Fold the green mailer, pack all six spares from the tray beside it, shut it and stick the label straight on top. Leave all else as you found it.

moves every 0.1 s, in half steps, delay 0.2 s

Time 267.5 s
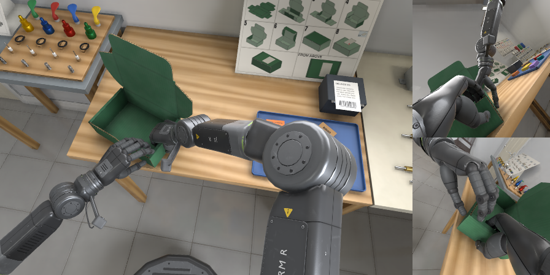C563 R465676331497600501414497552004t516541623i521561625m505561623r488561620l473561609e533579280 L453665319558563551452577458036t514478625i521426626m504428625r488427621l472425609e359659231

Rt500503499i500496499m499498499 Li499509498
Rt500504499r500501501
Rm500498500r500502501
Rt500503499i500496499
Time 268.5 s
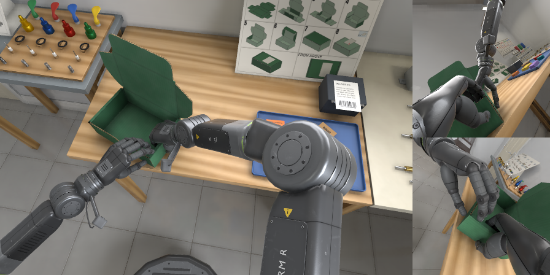C563 R465676331497600501414497552006t516540623i521562625m504562624r488564621l472561609e533579280 L453665320558563551452577458036t514478625i521427626m504428625r488427621l472425609e358659231

hold
Li499512498
hold
Li499513498
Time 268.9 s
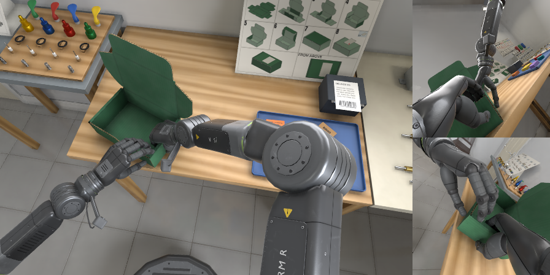C563 R465676331497600501414497552006t515540623i521562625m504562624r488564621l472561609e533579280 L453665320559563551453578459037t514478625i521425625m504428625r488427621l472425609e358658231

Rt500502500
Li499514498
hold
Rt500503499 L501516498i499515498
L501518498
L501522498i500515497
L503526499i500516497
hold
Li500517497
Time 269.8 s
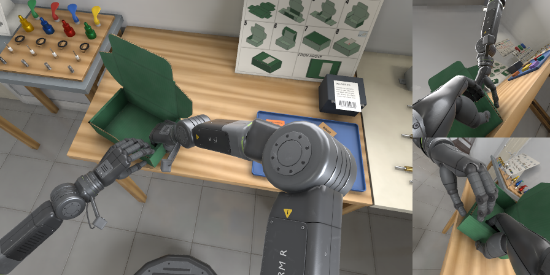C563 R465676331497600501414497552006t515541623i521562625m504562624r488564621l472561609e533579280 L453665319559562552453578459037t514478625i521425626m504428625r488427621l472425609e357658232

R503500499 Li500518497
Li499519496
L503526499i499519496
hold
Li499520496
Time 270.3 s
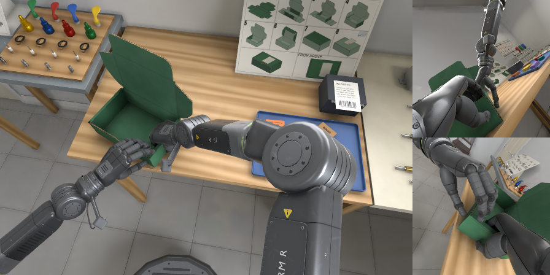C563 R465676331497600501414497552006t515541623i521562625m504562624r488564621l472561609e533579280 L453665319559562552454579459037t514478625i521425626m504428625r488427621l472425609e357658232

Rt500502500i500497500m500499500
Rt500501500i500499500 Li499521495
Rt500499500i500501500m500501500l500501500
Rt500498500r500502500l500502500 Li500521495
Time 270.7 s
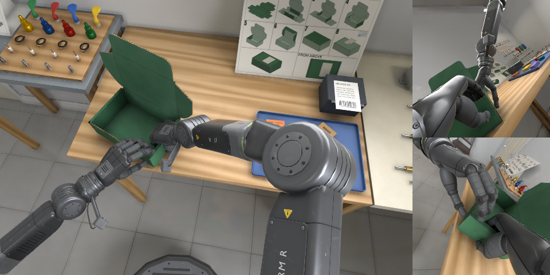C563 R465676331497600501414497552007t515541623i521562626m504562624r488564621l472561609e533579280 L453665319559562552454579459037t514478625i521425626m504428625r488427621l472425609e357657232

Rt500498500i500502500m500502500r500503500l500502500 Li500522495
Rt500497500i500502500m500502500r500503500l500503500
Rt500492500i500506500m500506500r500506500l500507500
Rt500488501i500506500m500507501l500508500 Li499522495
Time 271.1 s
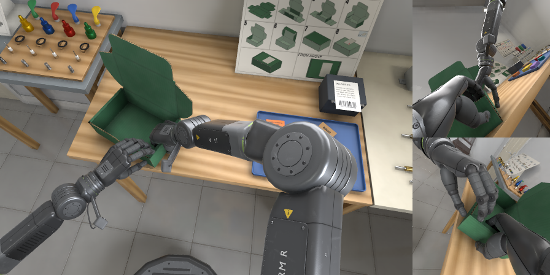C563 R465676331497600501414497552011t515539623i521564626m504564624r488566621l472563609e533579280 L453665320559562552454579459036t514478625i521426625m504428625r488427621l472425609e357658232

Rt500489501
Ri500501500m500502501r500499501 Li499523495
R502496501i500499500m500498500
R502486501t500498500m500498500 Li500523494
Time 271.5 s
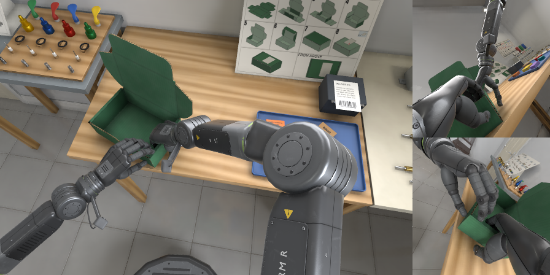C563 R465676331497600501414497552029t515527624i521570626m504571625r488571621l472572609e533579280 L453665320559562552454579459036t514478625i521426625m504428625r488427621l472425609e357658232

R502472501
R501454503e508470491
R501438503 L501526498i499523494
R503422502503500507500
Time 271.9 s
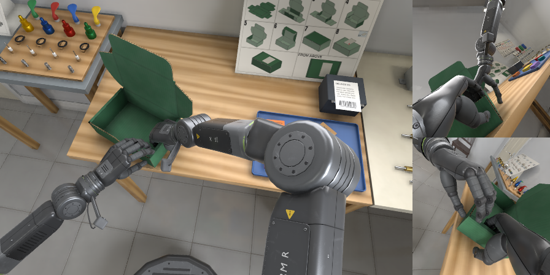C563 R465673331497600502415497552030t515525624i521569626m504569625r488569622l472572609e534576279 L453665320559562552454579459036t514478625i522427625m504428625r488427621l472425609e357658232

R509418501507498512500
R518440495510498521500
R530468491513498525500
R554492483515498531500 Li498523494
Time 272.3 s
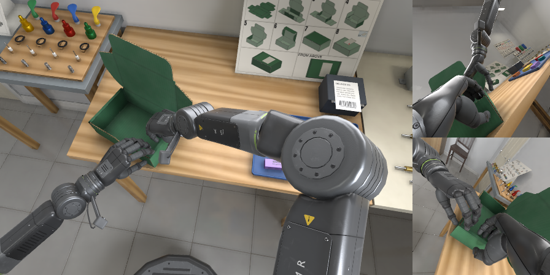C563 R466658331492600505414491551030t515524624i521569626m504569625r488569622l472572609e541569275 L453665320559562552454579459036t514478625i522427625m504428625r488427621l472425609e357658232

R573500478517496532500
R579508482516496534500
R571514493517496532500
R561534506515496531500 Li500523494
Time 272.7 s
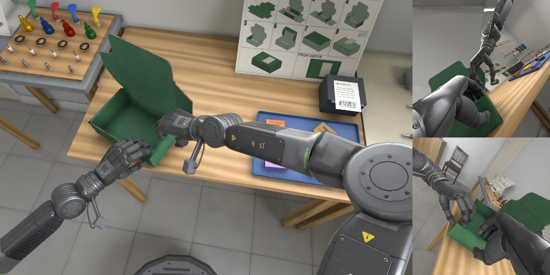C563 R476655328472595515418468547030t515524624i521569626m504569625r488569622l472572609e566586264 L453665320559562552454579459036t514478625i520427625m504428625r488427621l472425609e357657232

R554552516515498531500
R548562521515498531500e509650442 Li501523494
R545560529515496531500
R538544544513496525500
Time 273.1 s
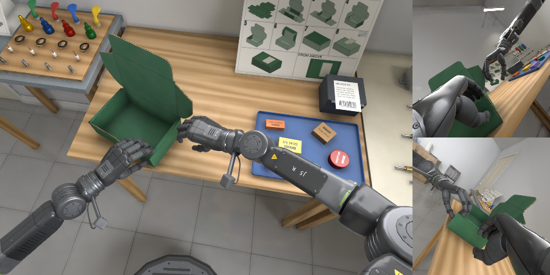C563 R487661329453585525426447540030t515524624i521569626m504569625r488569622l472572609e576616251 L453665320559562552454579459035t514478625i520428625m504428625r488427621l472425609e357657232

R531530558506496516500
R522514573503496509500
R516510579501494506500
R498504573
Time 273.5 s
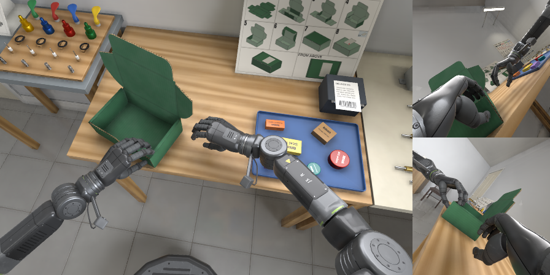C563 R494669338441575529433434534030t515524624i521569626m504569625r488569622l472572609e568629252 L453665320559562552454579459035t514478625i522428625m504428625r488427621l472425609e357657232

R477498561
R456498546 Li498522494
R443500537
R446500525
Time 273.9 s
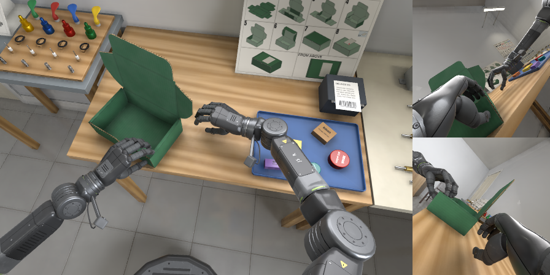C563 R493669351438573528434432532030t515524624i521569626m504569625r488569622l472572609e556629262 L453665320559562552454579459035t514478625i522428625m504428625r488427621l472425609e357657232

R454500516
R474500507 Li500522494
hold
R499498502
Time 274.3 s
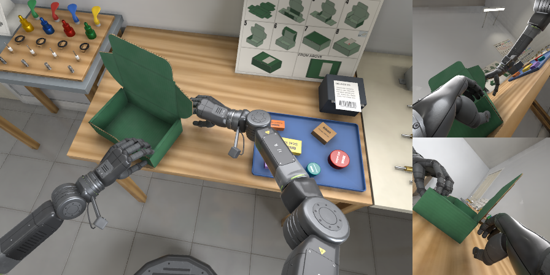C563 R483669356439574528434432532030t515524624i521569626m504569625r488569622l472572609e549630266 L453665320559562552454579459035t514478625i520428625m504428625r488427621l472425609e357657232

hold
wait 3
R501502503
R502502504
hold
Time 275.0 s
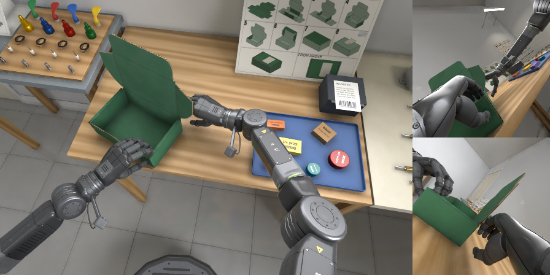C563 R482669356439574528434432532030t515524624i521569626m504569625r488569622l472572609e549630266 L453665320559562552454579459035t514478625i521428625m504428625r488427621l472425609e357657232

Li500521494
hold
hold
R500500500
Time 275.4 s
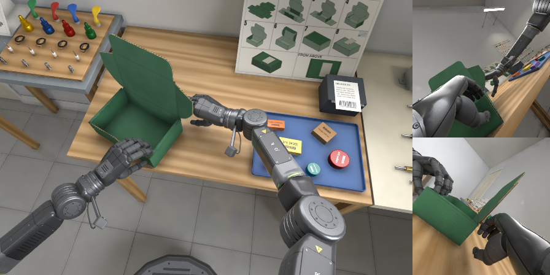C563 R483669356439574528434432532030t515524624i521569626m504569625r488569622l472572609e549630266 L453665320559562552454579459035t514478625i521428625m504428625r488427621l472425609e357657232

R499500497
R497500493 L501524498
R494500491 L501522498
R494500491 L501518498
